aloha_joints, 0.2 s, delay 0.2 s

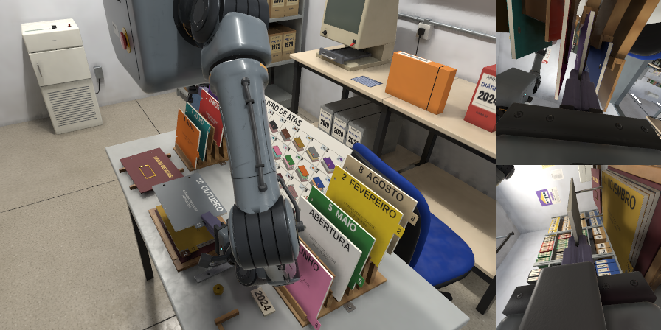R joints -20 46 -48 85 -56 47 57, 22 -115 105, -13 99 1, 0 1 -100, 4. L joints 46 68 -110 58 -22 96 18, 278 449 183, -3 -99 -13, 98 0 -21, 4. Torso joints 595. Base. Camera -231 -797 773, 40 72 -57, 88 -48 0
[0.802, 1.191, -1.924, 1.012, -0.380, 1.674, 0.317, 0.05, -0.344, 0.803, -0.837, 1.477, -0.982, 0.814, 0.995, 0.04, 0.595, 0.000, 0.000, 0.000]

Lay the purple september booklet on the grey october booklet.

[0.800, 1.190, -1.923, 1.013, -0.380, 1.672, 0.316, 0.00, -0.318, 0.787, -0.863, 1.433, -0.995, 0.833, 0.973, 0.00, 0.594, 0.000, 0.000, 0.000]
